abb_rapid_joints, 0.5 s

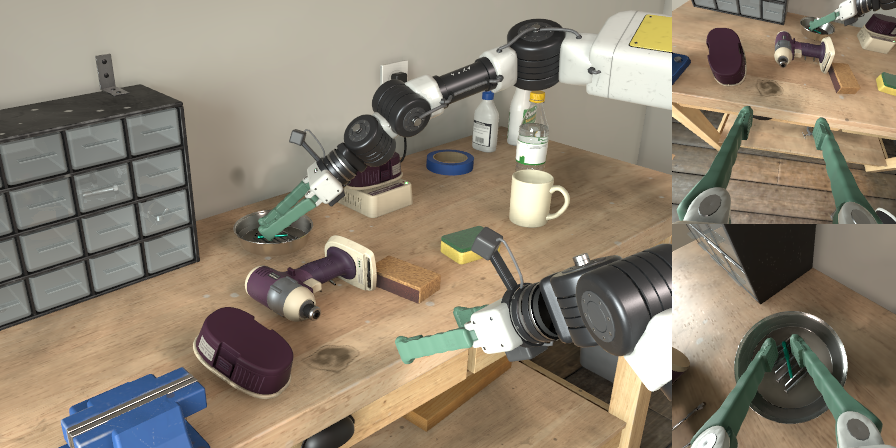R joints 127 27 -113 61 -27 -9 -64, 933 -268 42, 75 15 -64, 20 -98 0, 20. L joints 80 45 -33 123 -68 -26 -87, 630 157 106, 59 -57 -57, -70 -71 0, 90. Torso joints 358. Camera 670 934 623, 10 -90 -43, -99 -11 -1
T_ROB_R: MoveAbsJ [127.0,27.1,-113.4,61.1,-27.2,-8.7,-64.2], vmax, fine, tool0;
T_ROB_R: g_MoveTo 20.0;
T_ROB_L: MoveAbsJ [80.0,44.7,-32.9,123.2,-67.8,-25.8,-87.4], vmax, fine, tool0;
T_ROB_L: g_MoveTo 90.1;
Set_torso [357.8];

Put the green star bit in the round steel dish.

T_ROB_R: MoveAbsJ [130.1,29.4,-112.4,65.9,-30.3,-10.0,-63.1], vmax, fine, tool0;
T_ROB_R: g_MoveTo 35.7;
T_ROB_L: MoveAbsJ [80.0,44.7,-32.9,123.3,-67.8,-25.9,-87.4], vmax, fine, tool0;
